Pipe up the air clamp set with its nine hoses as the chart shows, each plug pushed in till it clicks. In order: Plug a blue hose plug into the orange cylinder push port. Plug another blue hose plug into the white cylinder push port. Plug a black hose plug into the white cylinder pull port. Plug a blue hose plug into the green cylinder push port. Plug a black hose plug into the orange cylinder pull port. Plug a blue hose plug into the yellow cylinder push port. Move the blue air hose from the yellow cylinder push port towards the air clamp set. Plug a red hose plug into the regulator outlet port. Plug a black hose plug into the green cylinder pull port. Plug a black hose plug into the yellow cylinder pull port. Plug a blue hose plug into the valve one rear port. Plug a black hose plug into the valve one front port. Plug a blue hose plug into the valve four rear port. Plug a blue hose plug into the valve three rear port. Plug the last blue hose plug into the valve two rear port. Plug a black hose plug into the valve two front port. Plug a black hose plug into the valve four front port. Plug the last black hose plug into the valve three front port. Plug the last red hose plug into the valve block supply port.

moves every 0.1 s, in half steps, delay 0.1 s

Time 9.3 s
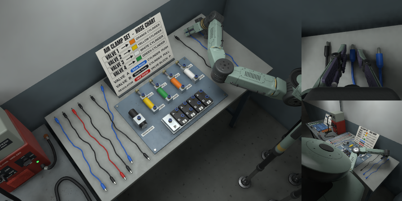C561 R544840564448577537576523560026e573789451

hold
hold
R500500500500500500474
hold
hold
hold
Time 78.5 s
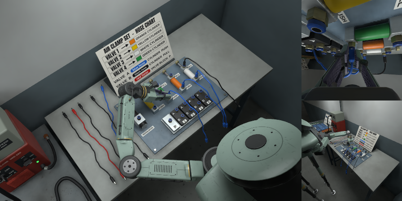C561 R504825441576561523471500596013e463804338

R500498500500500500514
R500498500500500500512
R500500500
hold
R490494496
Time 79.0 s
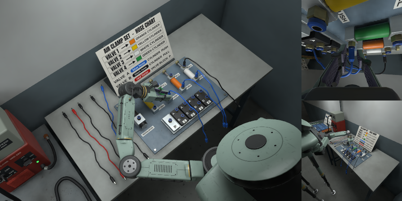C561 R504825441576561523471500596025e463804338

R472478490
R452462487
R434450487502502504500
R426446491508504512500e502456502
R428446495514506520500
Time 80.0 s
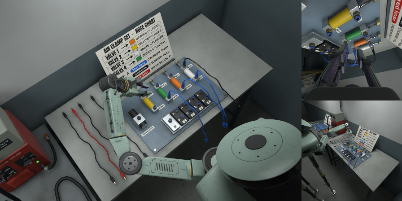C561 R477806438561574529481478596026e464790338

R448468507516512532500
R446470507514512534500e508462502
R444474507514514534500
R442478507512514536500
R442484507510514534500
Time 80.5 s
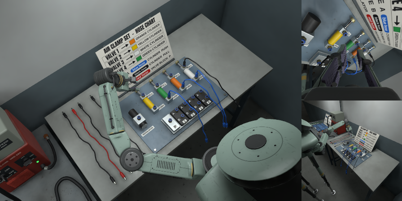C561 R463798440541584535501461592026e465781340

R442488507510514534500
R440494507508514534500
R438500505506514536500
R440506505506514536500e502486498
R440510505504514534500e504490492
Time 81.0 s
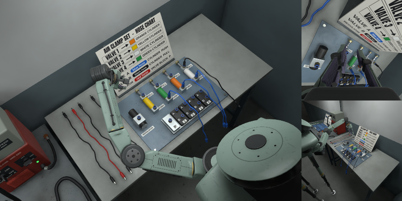C561 R447795442519590538527458587026e467777342

R442514505502514534500
R442520505502514536500
R442522505502516536500
R442526505500516536500
R446528505498514534500
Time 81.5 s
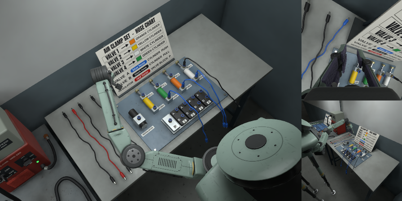C561 R432799444495591541551467580026e467777341

R450532505496514534500e498504490
R450532505494514536500
R450534505494514536500
R452538505494514534500
R452540505492514534500
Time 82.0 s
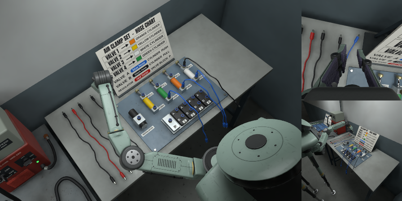C561 R418807445472587540568489572026e466779340

R454542507490514536500
R458552509490512534500e498510498
R458568511488510530500
R464574510490508524500
R476572512
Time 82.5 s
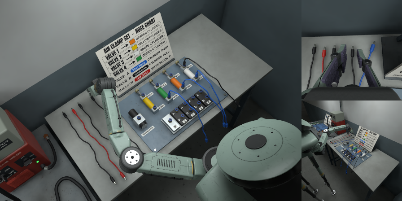C561 R405821447451579537576517563026e465783340

R490552510500502504500
hold
hold
R500500498
hold
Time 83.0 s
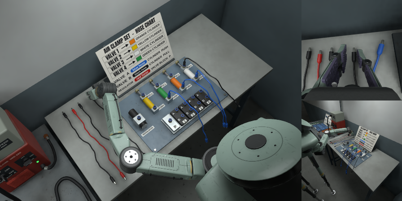C561 R402831449448577537576523561026e464789341

R500510500500498500500e498496502
R500524500e498500500
R500532500e498510498
R500538500
R500528500
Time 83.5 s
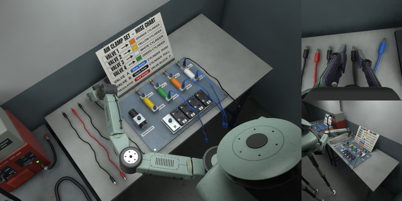C561 R402835449447577537576523561026e464789341

R500520500
R500512500
hold
R500502500
R500502500500498500474
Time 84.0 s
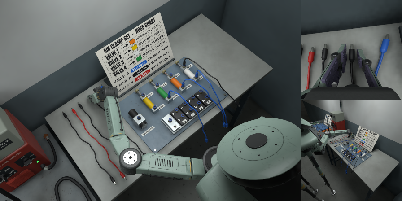C561 R402841449447576537576523561026e463792341

hold
R500502500500500500500
hold
hold
hold
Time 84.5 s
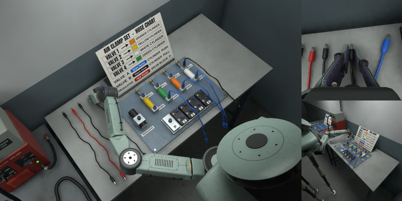C561 R402840449447576537575523562014e463792341

hold
hold
hold
hold
R504478498
